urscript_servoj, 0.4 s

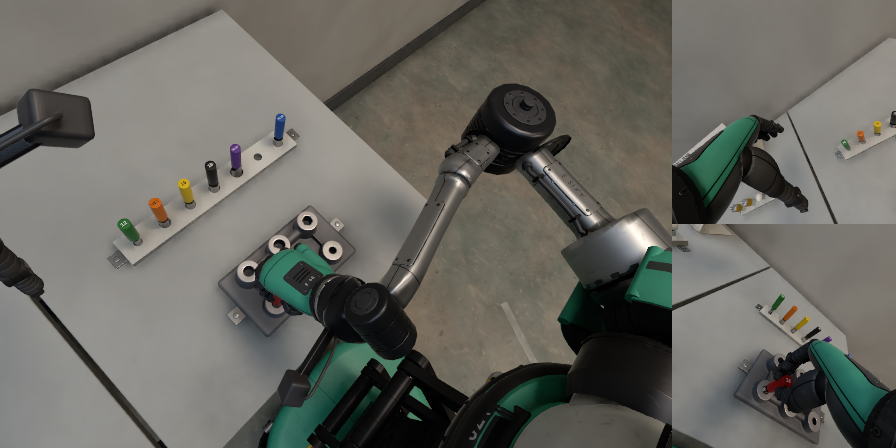R joints 92 25 -89 126 -133 98 -83, 401 26 100, 3 0 -100, 100 0 3, 7, tips 12 34 124, 24 54 124, 9 60 125, -10 43 55, -22 42 50. L joints 88 35 -39 90 51 -106 33, 586 201 316, 0 0 -100, -100 0 0, 96, tips 15 12 123, 21 -106 124, 4 -106 125, -13 -107 122, -28 -104 102. Torso joints 239. Camera 344 137 664, 12 -41 -90, -73 -65 20
servoj([1.6089, 0.4328, -1.5455, 2.1945, -2.3147, 1.7179, -1.4462]) # right
rq_move(235) # right
set_thumb([0.012, 0.034, 0.124]) # right
set_index([0.024, 0.054, 0.124]) # right
set_middle([0.009, 0.060, 0.125]) # right
set_ring([-0.010, 0.043, 0.055]) # right
set_little([-0.022, 0.042, 0.050]) # right
servoj([1.5286, 0.6035, -0.6874, 1.5747, 0.8985, -1.8416, 0.5760]) # left
rq_move(0) # left
set_thumb([0.015, 0.012, 0.123]) # left
set_index([0.021, -0.106, 0.124]) # left
set_middle([0.004, -0.106, 0.125]) # left
set_ring([-0.013, -0.107, 0.122]) # left
set_little([-0.028, -0.104, 0.102]) # left
set_torso([0.239])

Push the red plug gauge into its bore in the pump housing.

servoj([1.6034, 0.4352, -1.5543, 2.1942, -2.3233, 1.7113, -1.4448]) # right
rq_move(255) # right
set_thumb([0.019, 0.064, 0.110]) # right
set_index([0.020, 0.041, 0.119]) # right
set_middle([0.005, 0.040, 0.115]) # right
servoj([1.5298, 0.6021, -0.6882, 1.5719, 0.8978, -1.8409, 0.5751]) # left
